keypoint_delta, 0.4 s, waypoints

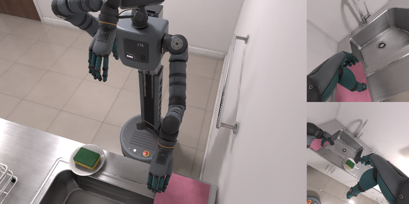R -152 573 628, 0 100 0, -31 0 -95, 96, tips 15 -12 123, 21 106 124, 4 106 125, -13 107 122, -28 104 102. L 9 851 338, -5 100 -6, 27 7 96, 72, tips 15 -3 125, 21 -90 125, 4 -90 125, -13 -91 121, -27 -92 108. Camera 1856, 0 77 63, 100 0 0

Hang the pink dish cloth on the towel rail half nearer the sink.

R500500500500500500500500500 L599519506506498506529503501t500500500i500499500m500500500r500500500l500499500
